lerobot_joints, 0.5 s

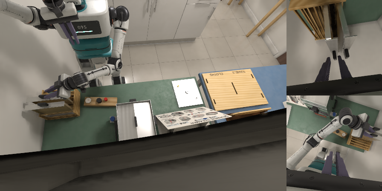R joints 145 18 -91 93 -40 98 -108, 302 -20 501, 8 4 -100, 15 -99 -3, 12. L joints 51 -14 -34 77 62 -78 143, 473 -246 291, -2 -87 -50, 100 -2 0, 28. Torso joints 371. Base. Camera 868 191 1056, -37 14 -92, 17 98 8
{"right_j1.pos": 145.0, "right_j2.pos": 17.6, "right_j3.pos": -90.7, "right_j4.pos": 93.0, "right_j5.pos": -40.4, "right_j6.pos": 98.3, "right_j7.pos": -108.4, "right_grip.pos": 9, "left_j1.pos": 51.4, "left_j2.pos": -14.0, "left_j3.pos": -34.1, "left_j4.pos": 76.9, "left_j5.pos": 61.7, "left_j6.pos": -78.0, "left_j7.pos": 143.3, "left_grip.pos": 22, "t1.pos": 371.5, "forward.pos": 0.0, "left.pos": 0.0, "turn_left.pos": 0.0}

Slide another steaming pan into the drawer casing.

{"right_j1.pos": 145.0, "right_j2.pos": 17.5, "right_j3.pos": -90.7, "right_j4.pos": 93.0, "right_j5.pos": -40.4, "right_j6.pos": 98.4, "right_j7.pos": -108.4, "right_grip.pos": 9, "left_j1.pos": 53.2, "left_j2.pos": -14.1, "left_j3.pos": -39.3, "left_j4.pos": 71.0, "left_j5.pos": 64.6, "left_j6.pos": -71.3, "left_j7.pos": 141.6, "left_grip.pos": 22, "t1.pos": 371.4, "forward.pos": 0.0, "left.pos": 0.0, "turn_left.pos": 0.0}
